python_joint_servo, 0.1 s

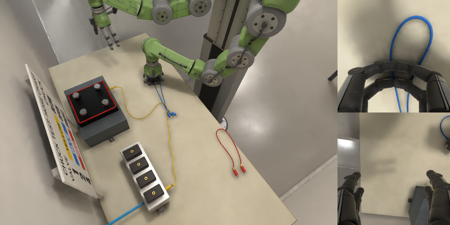R joints 36 -31 95 53 108 161 -18, 377 -416 186, 0 0 -100, 0 100 0, 126, tips 18 -74 147, 18 74 147, -18 74 147, -18 -74 147. L joints -60 8 8 91 128 136 157, 285 -155 0, 1 0 -100, -85 52 0, 0, tips 18 8 130, 18 -4 130, -18 -5 131, -18 5 131. Torso joints 779. Base. Camera 700 440 895, -34 -38 -86, -76 65 1
right.servo_j([0.634, -0.544, 1.662, 0.931, 1.891, 2.814, -0.314])
right.gripper.move(0.126)
right.move_thumb(0.018, -0.074, 0.147)
right.move_index(0.018, 0.074, 0.147)
right.move_middle(-0.018, 0.074, 0.147)
right.move_ring(-0.018, -0.074, 0.147)
left.servo_j([-1.051, 0.138, 0.144, 1.585, 2.238, 2.379, 2.743])
left.gripper.move(0.000)
left.move_thumb(0.018, 0.008, 0.130)
left.move_index(0.018, -0.004, 0.130)
left.move_middle(-0.018, -0.005, 0.131)
left.move_ring(-0.018, 0.005, 0.131)
torso.move(0.779)
base.move(0.000, 0.000, 0.000)

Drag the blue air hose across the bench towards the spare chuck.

right.servo_j([0.635, -0.542, 1.661, 0.929, 1.891, 2.814, -0.315])
left.servo_j([-1.073, 0.176, 0.131, 1.550, 2.257, 2.355, 2.781])
left.move_thumb(0.018, 0.004, 0.128)
left.move_index(0.018, 0.001, 0.127)
left.move_middle(-0.018, 0.002, 0.128)
left.move_ring(-0.018, -0.001, 0.128)
